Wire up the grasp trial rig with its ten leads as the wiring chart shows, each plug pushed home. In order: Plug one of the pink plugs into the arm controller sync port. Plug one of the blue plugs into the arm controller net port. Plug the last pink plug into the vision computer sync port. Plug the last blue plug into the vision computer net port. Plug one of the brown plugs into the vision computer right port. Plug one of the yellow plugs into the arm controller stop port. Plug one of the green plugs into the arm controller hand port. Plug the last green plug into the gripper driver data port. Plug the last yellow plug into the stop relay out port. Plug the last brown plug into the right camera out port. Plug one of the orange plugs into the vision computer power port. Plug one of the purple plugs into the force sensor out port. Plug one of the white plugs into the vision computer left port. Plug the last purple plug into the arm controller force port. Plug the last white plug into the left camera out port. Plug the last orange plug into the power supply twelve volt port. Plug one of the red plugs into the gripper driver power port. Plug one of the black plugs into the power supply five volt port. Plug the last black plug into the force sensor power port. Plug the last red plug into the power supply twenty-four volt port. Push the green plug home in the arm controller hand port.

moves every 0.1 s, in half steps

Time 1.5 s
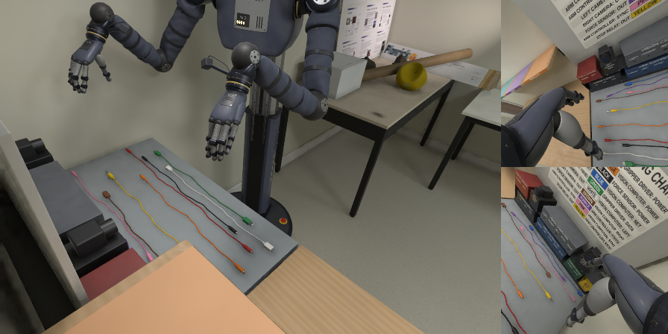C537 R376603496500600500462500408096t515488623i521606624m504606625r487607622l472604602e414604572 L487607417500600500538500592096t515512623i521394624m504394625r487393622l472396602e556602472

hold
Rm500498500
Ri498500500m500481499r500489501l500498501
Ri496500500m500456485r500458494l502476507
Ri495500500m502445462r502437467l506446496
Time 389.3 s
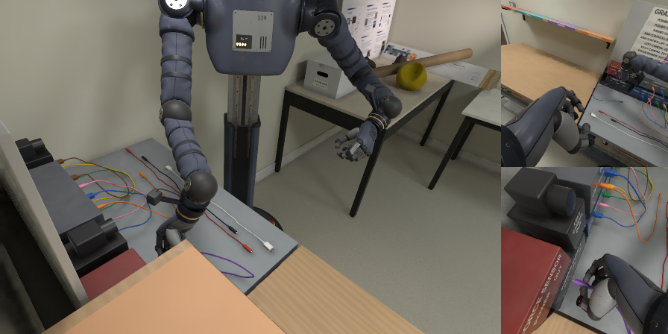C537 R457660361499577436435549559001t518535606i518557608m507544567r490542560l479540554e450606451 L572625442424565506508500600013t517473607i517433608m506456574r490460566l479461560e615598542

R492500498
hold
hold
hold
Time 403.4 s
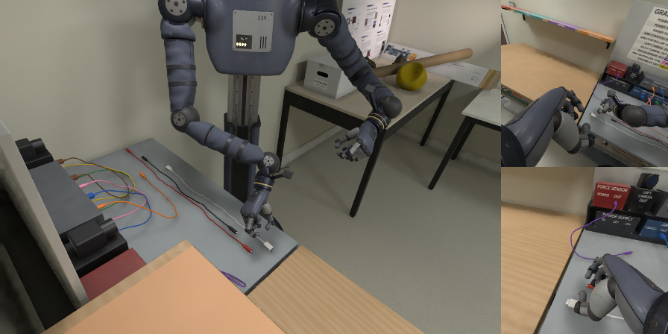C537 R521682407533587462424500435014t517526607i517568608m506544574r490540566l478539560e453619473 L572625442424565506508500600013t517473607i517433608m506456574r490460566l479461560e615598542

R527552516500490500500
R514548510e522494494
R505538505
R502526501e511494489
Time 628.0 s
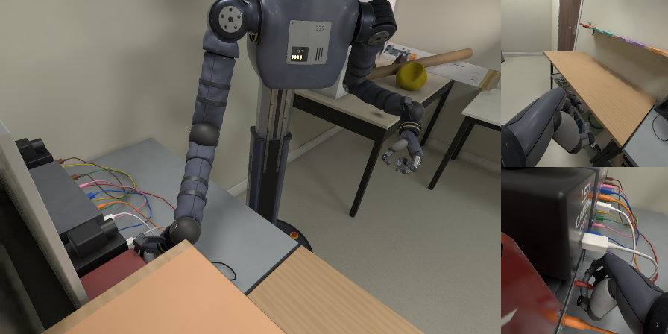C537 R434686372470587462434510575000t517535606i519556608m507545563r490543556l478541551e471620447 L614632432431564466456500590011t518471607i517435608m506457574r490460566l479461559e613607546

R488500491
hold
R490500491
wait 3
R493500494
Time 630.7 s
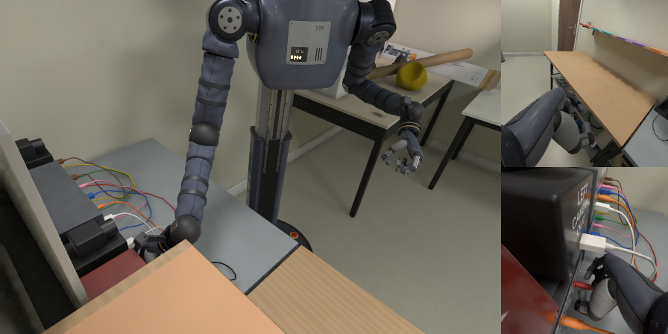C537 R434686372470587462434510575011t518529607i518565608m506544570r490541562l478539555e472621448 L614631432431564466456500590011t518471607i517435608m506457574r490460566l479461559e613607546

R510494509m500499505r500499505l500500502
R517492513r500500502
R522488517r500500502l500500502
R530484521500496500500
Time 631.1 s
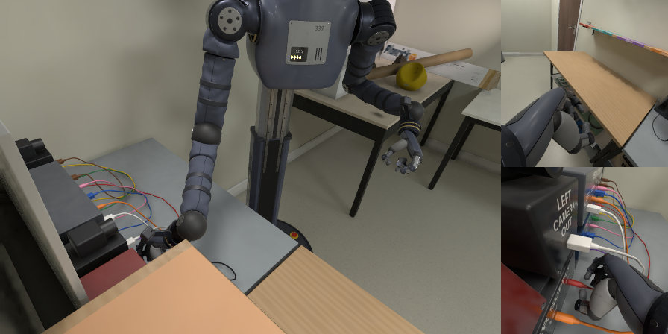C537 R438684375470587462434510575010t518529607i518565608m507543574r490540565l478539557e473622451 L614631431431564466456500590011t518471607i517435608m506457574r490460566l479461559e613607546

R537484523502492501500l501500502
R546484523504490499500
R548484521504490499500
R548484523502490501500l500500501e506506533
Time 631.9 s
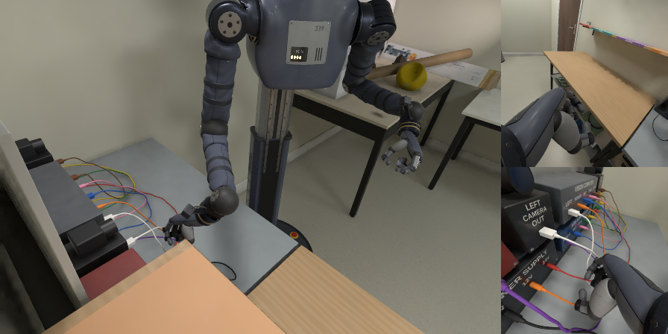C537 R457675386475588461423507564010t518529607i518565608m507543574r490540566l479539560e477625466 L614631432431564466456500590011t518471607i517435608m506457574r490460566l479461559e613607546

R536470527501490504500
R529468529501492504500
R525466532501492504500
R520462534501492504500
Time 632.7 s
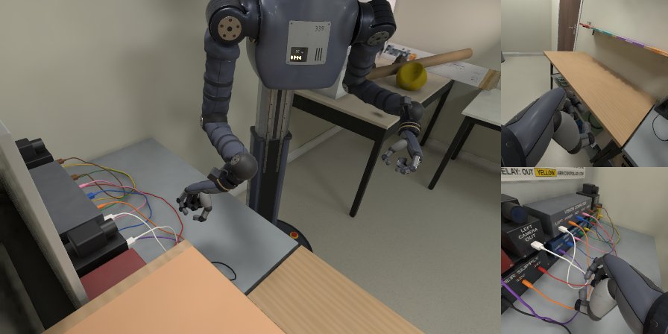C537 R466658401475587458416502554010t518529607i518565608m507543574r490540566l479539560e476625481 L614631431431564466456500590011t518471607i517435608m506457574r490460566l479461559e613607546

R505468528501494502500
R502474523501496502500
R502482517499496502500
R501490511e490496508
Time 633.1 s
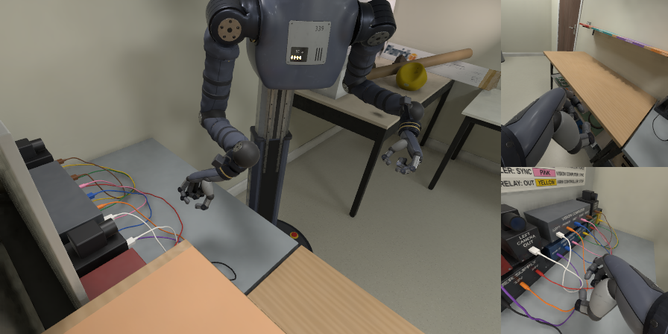C537 R467653405475587457414501551010t518529607i518565608m507543574r490540566l479539560e474624486 L614631432431564466456500590011t518471607i517435608m506457574r490460566l479461559e613607546

hold
hold
hold
R495498505
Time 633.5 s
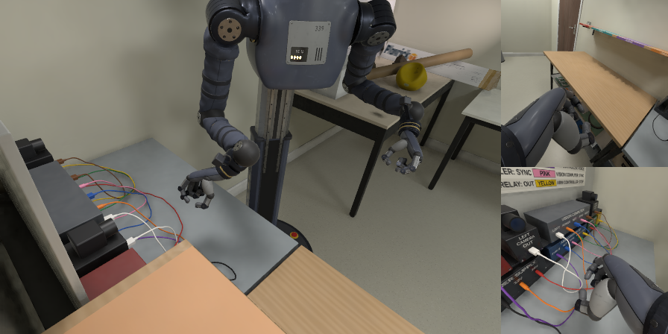C537 R467653405475587457414500551010t518529607i518565608m507543574r490540566l479539560e473624486 L614632431431564466456500590011t518471607i517435608m506457574r490460566l479461559e613607546

R489498511499502502500
R483502518
R479504523498502501500
R474504528498502501500
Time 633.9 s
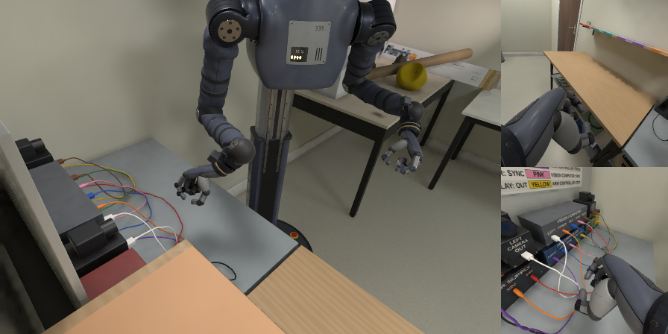C537 R463653410473586456415500552010t518529607i518565608m507543574r490540566l479539560e471622491 L614631431431564466456500590011t518471607i517435608m506457574r490460566l479461559e613607546

R470504533498502501500
R467504537498504501500e477484539
R468504535498504501500
R468504533497504503500
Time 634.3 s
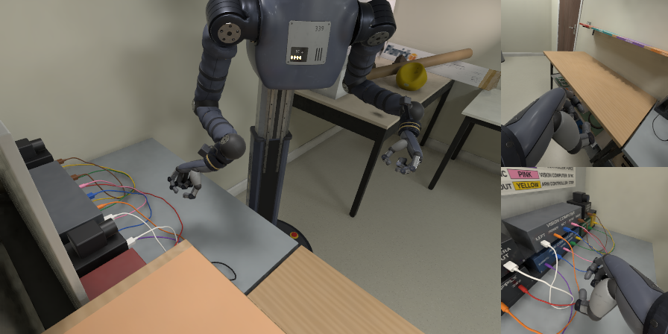C537 R455654417471585455416500555010t518529607i518565608m507543574r490540566l479539560e467619499 L614631432431564466456500590011t518471607i517435608m506457574r490460566l479461559e613607546

R466504532497504503500
R466506534498504501500
R466508534498504501500e480476536
R466510534497504503500
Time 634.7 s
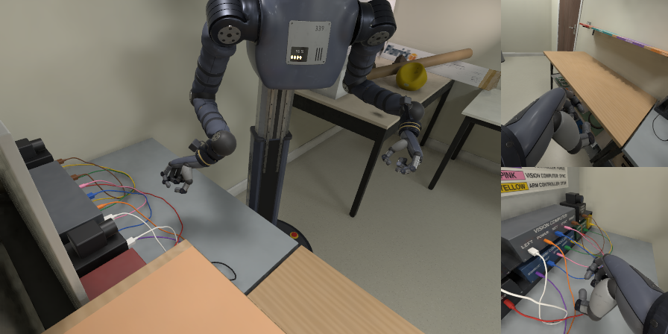C537 R448656424468583454418500557010t518529607i518565608m507543574r490540566l479539560e463614507 L614631432431564466456500590011t518471607i517435608m506457574r490460566l479461559e613607546

R464512532496504505500
R465516528497506503500
R466516526497506503500
R464518525496506505500
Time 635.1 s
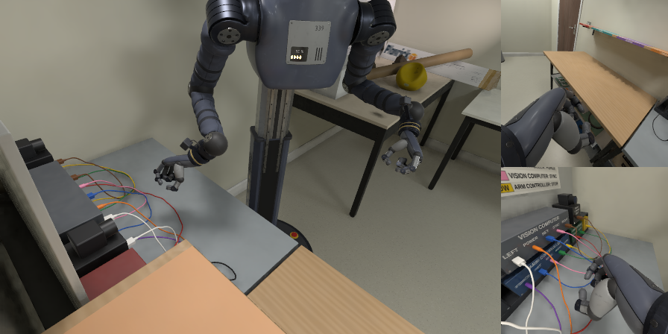C537 R440659431464581454420499560010t518529607i518565608m507543574r490540566l479539560e461610513 L614631431431564466456500590011t518471607i517435608m506457574r490460566l479461559e613607546

R462520525496506505500e488486515
R463520523497506503500
R463520523496506505500
R462522519498506506500
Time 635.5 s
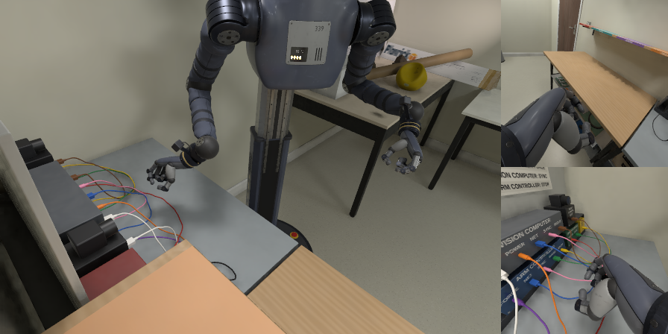C537 R431664436459578453423498564010t518529607i518565608m507543574r490540566l479539560e459607517 L614631432432564466456500590011t518471607i517435608m506457574r490460566l479461559e613607546

R461524514498508506500
R462526508497506503500
R462528504497506503500e488502491
R461528500499506504500
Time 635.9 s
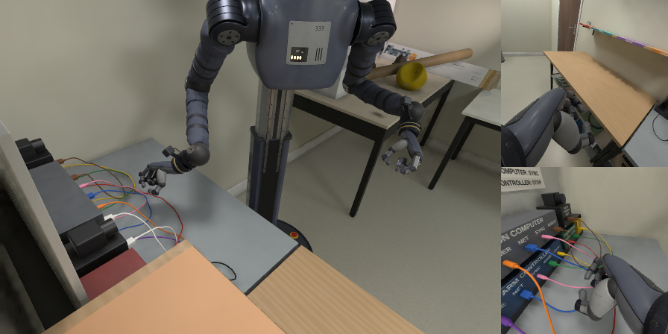C537 R422669437454576454426496568010t518529607i518565608m507543574r490540566l479539560e458607516 L614632432431564466456500590011t518471607i517435608m506457574r490460566l479461559e613607546

R463528492501504504500
R464526488501504504500e508516477
R463526484499504504500e519520476
R463522484
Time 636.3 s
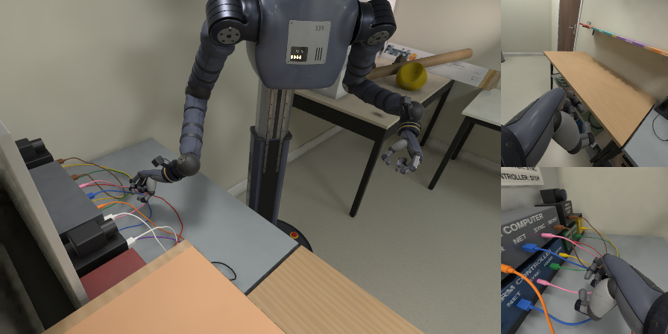C537 R414675434451575455429495570010t518529607i518565608m507543574r490540566l479539560e459611511 L614631431432564466456500590011t518471607i517435608m506457574r490460566l479461559e613607546

R461520485501502502500
R456516486501502502500e501514475
R455512483e508516477
R454510485501500502500
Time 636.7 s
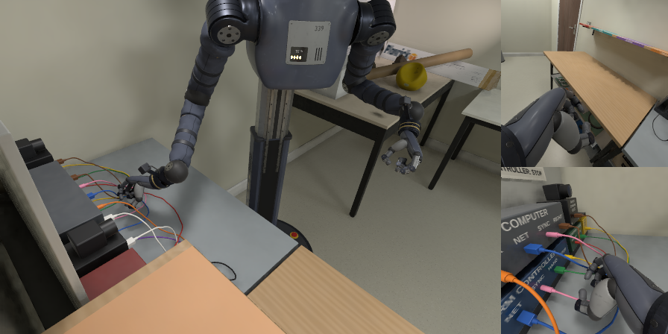C537 R404679431449574456429493570010t518529607i518565608m507543574r490540566l479539560e459614506 L614631431432564466456500590011t518471607i517435608m506457574r490460566l479461559e613607546

R454508485e500510477
R453506489e506512479
R453506491
R452506493
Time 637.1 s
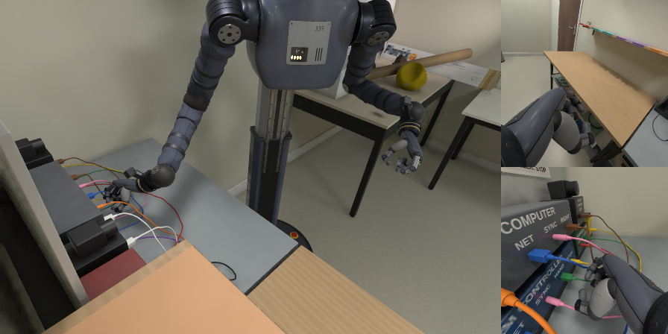C537 R394680428449574456429492570010t518529607i518565608m507543574r490540566l479539560e459616501 L614631431431564466456500590011t518471607i517435608m506457574r490460566l479461559e613607546

R454508496
R461510498
R469510498500498500500i499500500
R476508496
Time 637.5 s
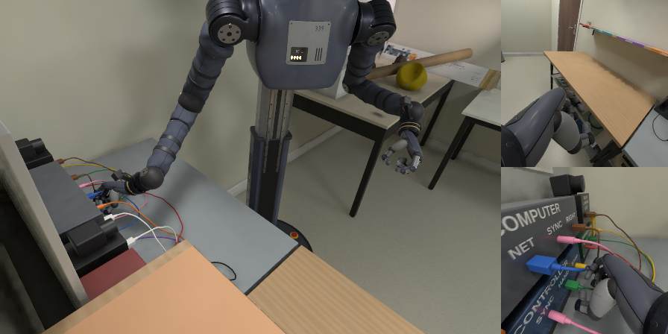C537 R386682427449574456429492570010t518529607i518565607m507543574r490540566l479539560e455615498 L614631431432564466456500590011t518471607i517435608m506457574r490460566l479461559e613607546

R485506496
R492504498i500500501
hold
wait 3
R500504500
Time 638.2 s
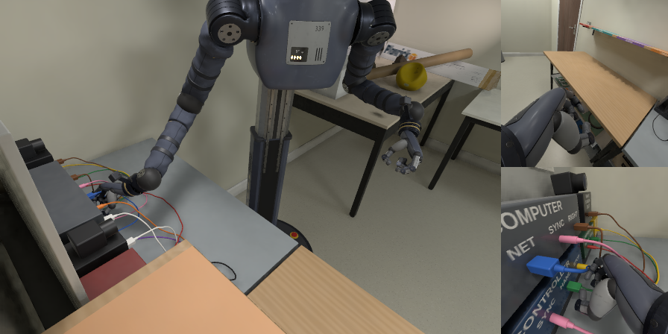C537 R385683427449574456429492570010t518529607i518565608m507543574r490540566l479539560e454615496 L614631432431564466456500590011t518471607i517435608m506457574r490460566l479461559e613607546

R501508498
R501510498i499500500
R500510500
R498510499501500498500i500500499
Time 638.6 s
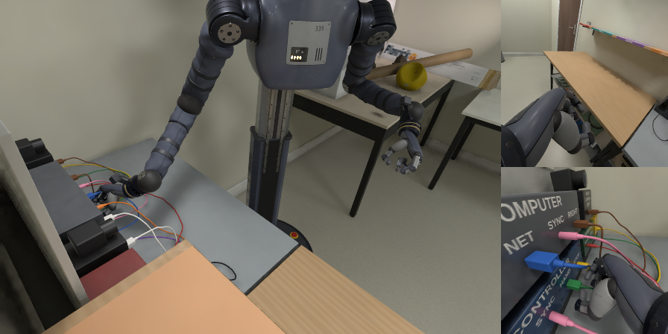C537 R385685427449574456429492570010t518529607i517565608m507543574r490540566l479539560e454616495 L614631431431564466456500590011t518471607i517435608m506457574r490460566l479461559e613607546

R498510499
R500508500e515508492
R500506500
Ri499501500
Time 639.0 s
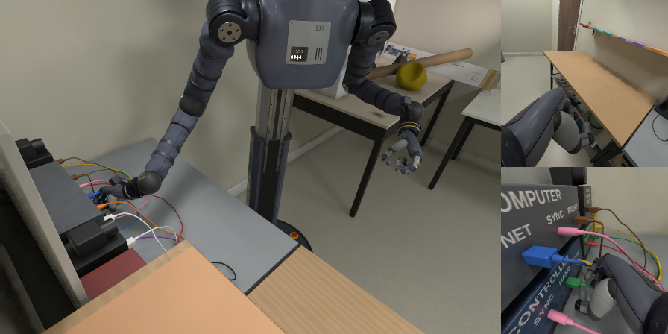C537 R385686426449574456429492570009t518529607i518564607m507543574r490540566l479539560e456617494 L614631431431564466456500590011t518471607i517435608m506457574r490460566l479461559e613607546

R500502500
R500502500500500500500t500504500i500497501
Rt500505500i500496501
Ri501496501
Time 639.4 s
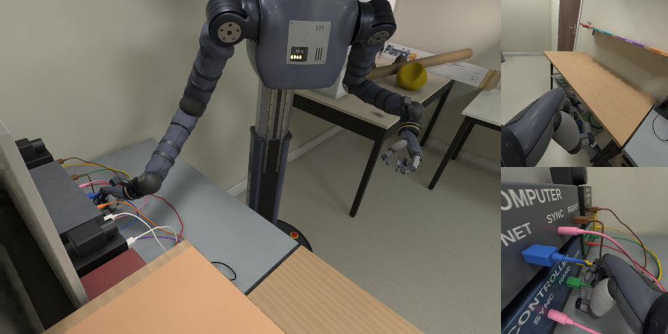C537 R385687426449574457429492570005t518532607i518561608m507543574r490540566l479539560e456617494 L614631432431564466456500590011t518471607i517435608m506457574r490460566l479461559e613607546

Rt500502500i501495500
Rt500497500i501495500
Ri500495500
Ri500495500
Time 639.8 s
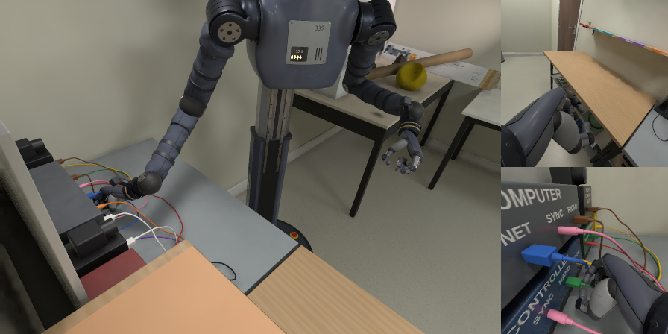C537 R385687427449574456429492570004t518531607i519556608m507543574r490540566l479539560e456617494 L614631432431564466456500590011t518471607i517435608m506457574r490460566l479461559e613607546

Ri500495500
Rt500501499i500499499
Rt501506498i501496497m500501499r500500499l500500499
Rt501511495i502492494m500500497r500500497l500500497
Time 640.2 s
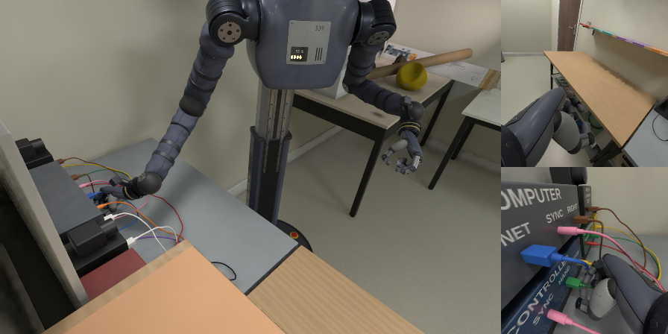C537 R385687427449574456429492570000t518533606i519552607m507543573r490540565l479539559e456617494 L614631432431564466456500590011t518471607i517435608m506457574r490460566l479461559e613607546

Rt502515493i503487492m500500497l501500497
Rt501514493i502487492m500500497r500500497
Rt501514493i502486491m500500497r500500497l501501498
Rt501515492i503486491m500500497l501501498
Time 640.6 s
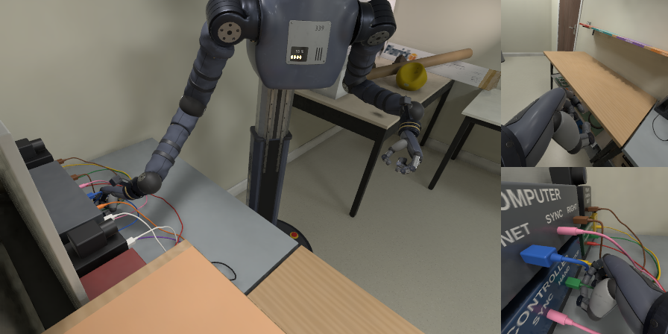C537 R385687427449574456429492570000t518535606i519552608m507543569r490540562l479540556e456617494 L614631432431564466456500590011t518471607i517435608m506457574r490460566l479461559e613607546

Ri503485490m500500497r500500497l500500498
Rm500500497r500500497l500500498
hold
Rm500500497r500501497l500501498
hold
R499500498
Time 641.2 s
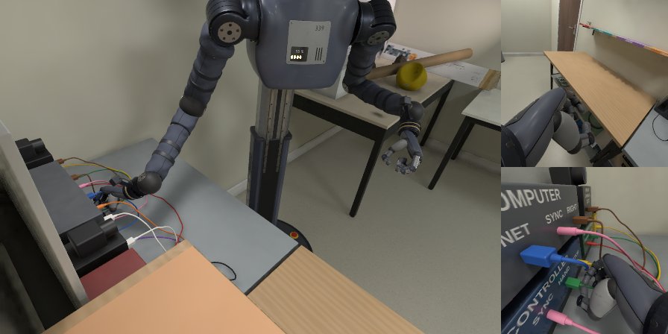C537 R385687427449574456429492570000t518535606i519552608m507544564r490541557l479541552e456617494 L614631432431564466456500590011t518471607i517435608m506457574r490460566l479461559e613607546

R497500497t502516491m500501499r500501499l500501499
R497500495
R495500495
Rm500501499r499501499
R494500492
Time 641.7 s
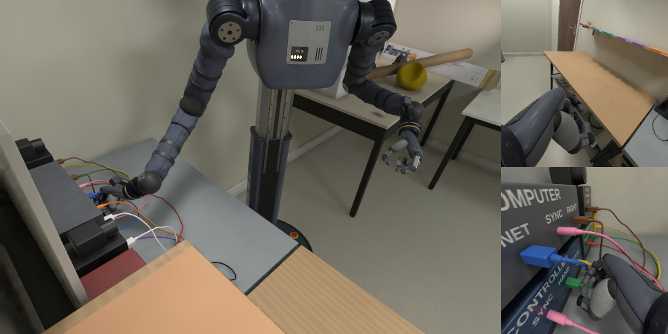C537 R385687427449574457429492570000t518535606i519552608m507545563r490542556l478541551e456617494 L614631432431564466456500590011t518471607i517435608m506457574r490460566l479461559e613607546

R492502490
hold
R491500489
R491500487
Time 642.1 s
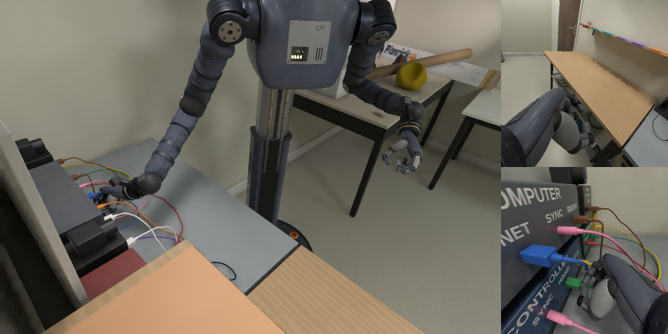C537 R384687427449574457429492570000t517536606i519552608m507545563r490542556l478542551e456617493 L614631432431564466456500590011t518471607i517435608m506457574r490460566l479461559e613607546

hold
R489498487
hold
R488498484
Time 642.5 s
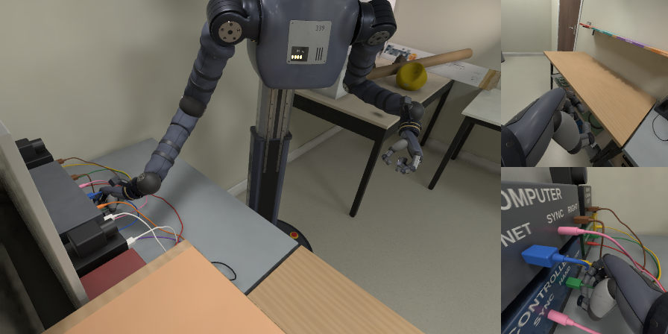C537 R384687426449574457429492570000t517536606i519552608m507545563r490542556l478542551e456617493 L614631432431564466456500590011t518471607i517435608m506457574r490460566l479461559e613607546

R486500484
hold
R484500483
R484500481
R497502497500500500500
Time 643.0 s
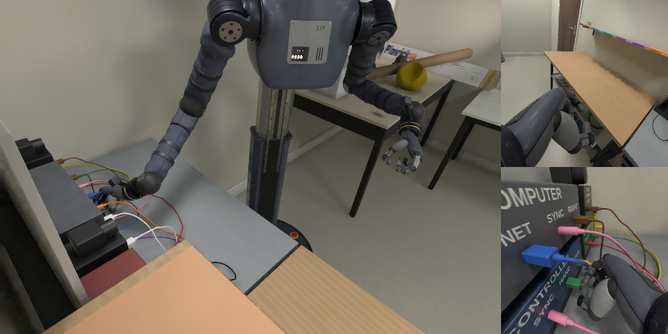C537 R384687426449574457429492570000t517536605i519552608m507545563r490542556l478542551e456617493 L614632432431564466456500590011t518471607i517435608m506457574r490460566l479461559e613607546

hold
hold
R497500495
hold
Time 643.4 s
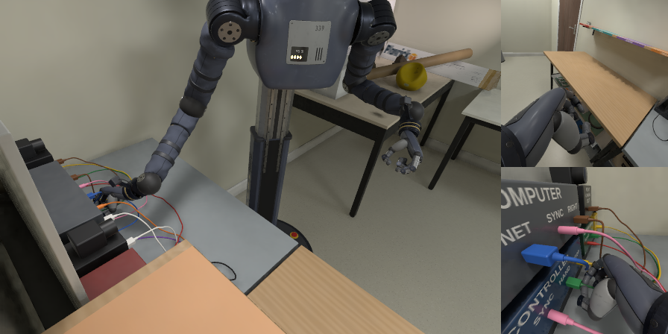C537 R384687426449574457429492570000t517536606i519552608m507545562r490542556l478542551e457617493 L614631432431564466456500590011t518471607i517435608m506457574r490460566l479461559e613607546

hold
R496498493500498500500
R494498490
R492498490
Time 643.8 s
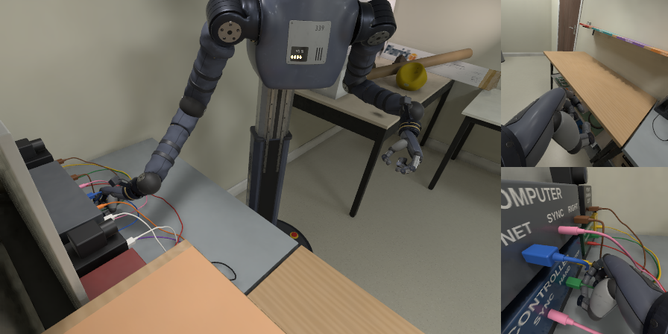C537 R384687426449575457429492570000t517536606i519552608m507545562r490542556l478542551e457617493 L614631432431564466456500590011t518471607i517435608m506457574r490460566l479461559e613607546

R491498489
R489500487
R487500486
hold
hold
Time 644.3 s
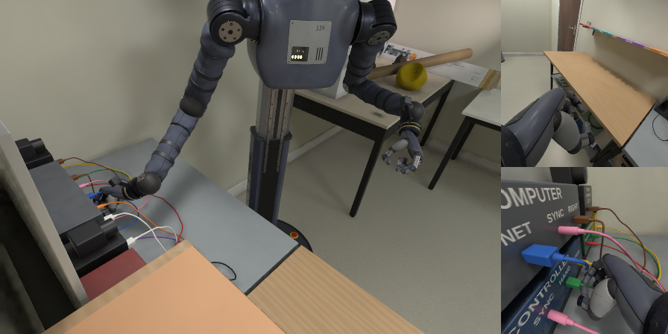C537 R384687426449575457429492570000t517536605i519552608m507545562r490542556l478542551e456617493 L614631432431564466456500590011t518471607i517435608m506457574r490460566l479461559e613607546

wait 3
R488498484
R486498484
R484498483
hold
R482498481
hold
hold
R481498480
hold
hold
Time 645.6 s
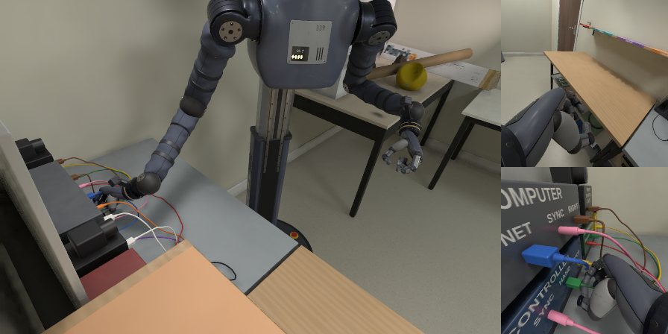C537 R384687426449575457429492570000t517536605i519552608m507545562r490542556l478542551e456617493 L614632432431564466456500590011t518471607i517435608m506457574r490460566l479461559e613607546

hold
R486498484
R489498487
R492500490
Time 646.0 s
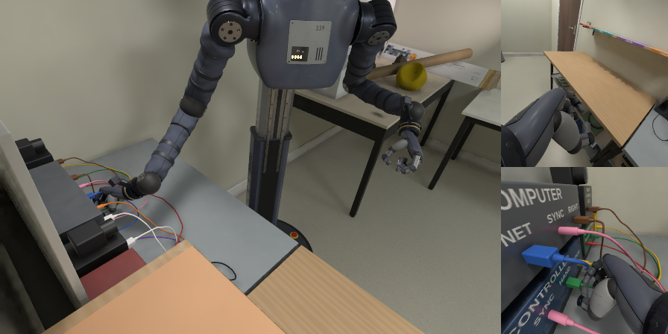C537 R384687426449574457429492570000t517536605i519552608m507545562r490542556l478542551e456617493 L614631432431564466456500590011t518471607i517435608m506457574r490460566l479461559e613607546

R496500493
R497500495
R499500498
hold
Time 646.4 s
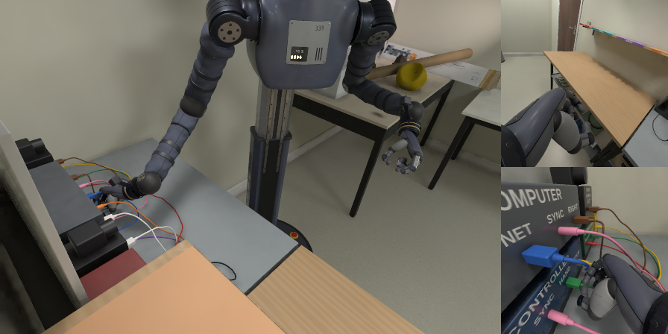C537 R384687426449574456429492570000t517536606i519552608m507545562r490542556l478542551e457617494 L614631432432564466456500590011t518471607i517435608m506457574r490460566l479461559e613607546

hold
hold
R500500500
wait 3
Rt502514492m500500501r500501500
Rt501508496i501494494m500498503r500499502l500500501
Rt501498499i500506498m499499508r500498506l500499503
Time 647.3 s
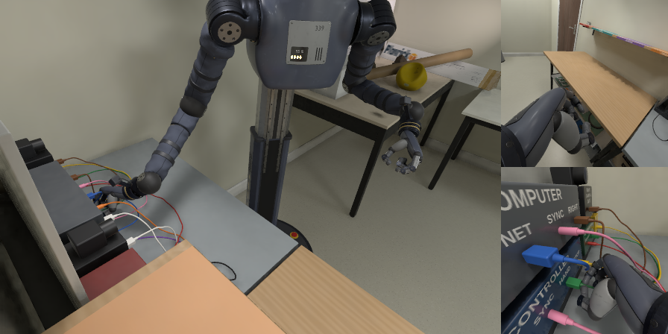C537 R384687426449574457429492570000t517536606i519552608m507545564r490542557l478542552e457617494 L614631432432564466456500590011t518471607i517435608m506457574r490460566l479461559e613607546

Rt501493502i499512500r500498509l501498505
Rt500492503i498513501m500500505l500499504
Rt500494501i499511501m500500502
Ri499507500m500500502r500500502l500500502
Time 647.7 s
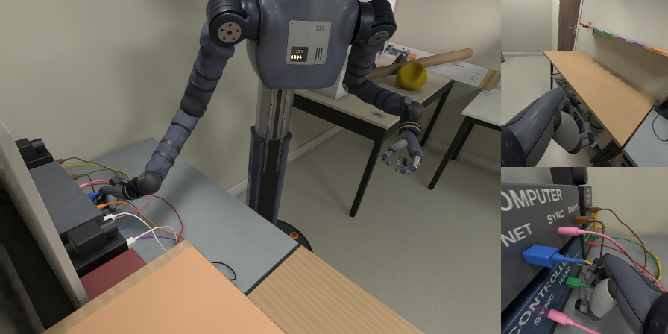C537 R385686426449574456429492570010t518529607i518565608m506544571r490540565l478540556e457617494 L614631432431564466456500590011t518471607i517435608m506457574r490460566l479461559e613607546

Rt500500499m500500504
Ri499502500m500500503
Ri499500500l501500501
Ri500499500
Ri500498500l500500501
Rl500499501
R500500500i500498501
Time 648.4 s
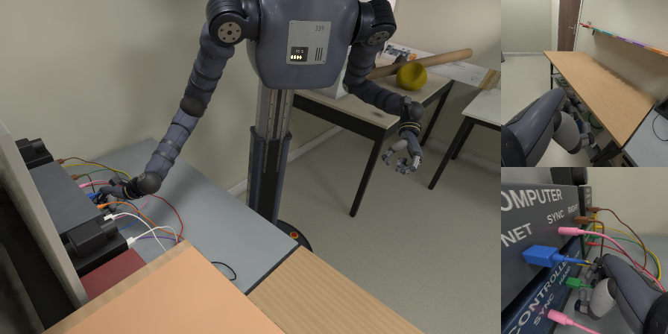C537 R385686426449574457429492570011t518529606i517566607m506544574r490540566l478540559e457617494 L614631431431564466456500590011t518471607i517435608m506457574r490460566l479461559e613607546

R500496500
R501490502
R503488503i500499500
R504490501
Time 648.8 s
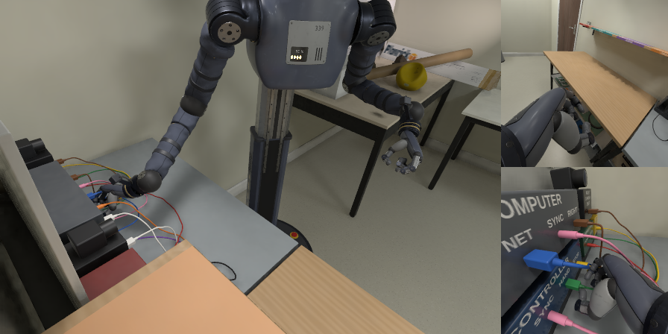C537 R385685427449574457429492570010t518529606i517565608m506544574r490540566l479539559e457617495 L614631431432564466456500590011t518471607i517435608m506457574r490460566l479461559e613607546

R506492502
R506492502
R506492502
R508492502
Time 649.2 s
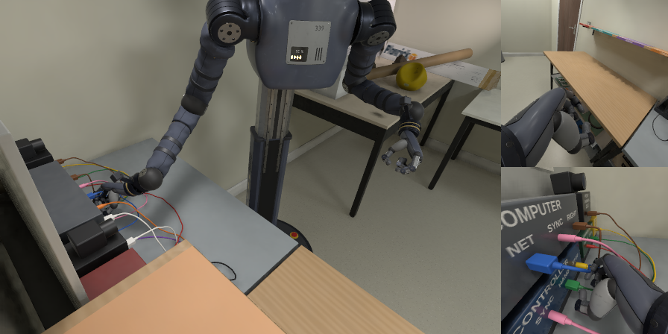C537 R386683427449574457429492570010t518529606i517565608m506544574r490540566l479539559e458617497 L614631431431564466456500590011t518471607i517435608m506457574r490460566l479461559e613607546

R508492502
R510494501
R511496499500502500500
R511496499
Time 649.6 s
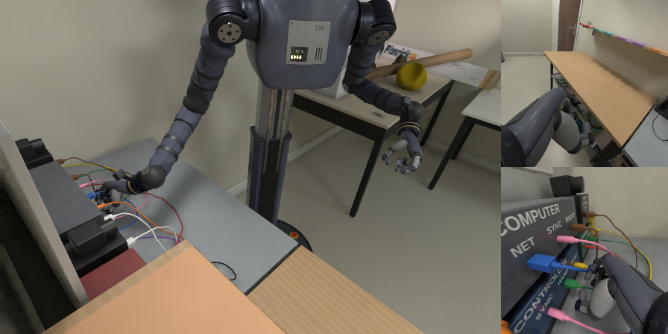C537 R388682428449574457429492570010t518529606i517565608m506544574r490540566l479539559e459617498 L614631432432564466456500590011t518471607i517435608m506457574r490460566l479461559e613607546

R511496499
R512498501
R512498501
R512496501
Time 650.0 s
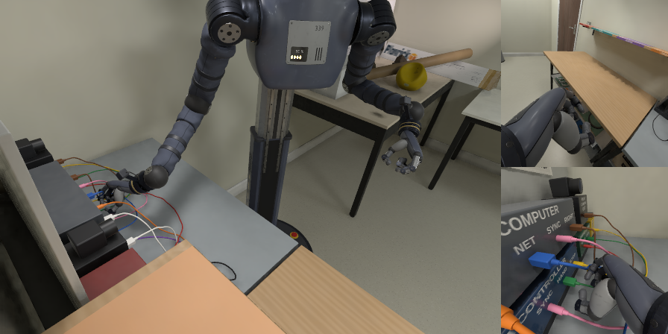C537 R391681428449574457429492570010t518529606i517565608m506544574r490540566l479539559e461617499 L614631432432564466456500590011t518471607i517435608m506457574r490460566l479461559e613607546

R512496501
R510498501
R511498499
R512498501
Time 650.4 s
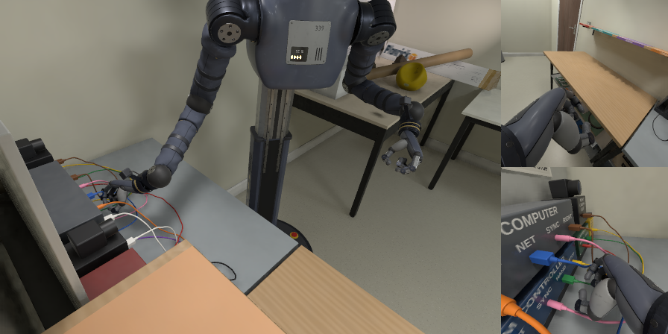C537 R393680428449574457429492570010t518529606i517565608m506544574r490540566l479539559e462617499 L614631431432564466456500590011t518471607i517435608m506457574r490460566l479461559e613607546

R512498501
R512498501
R512498501e500498506
R510498501
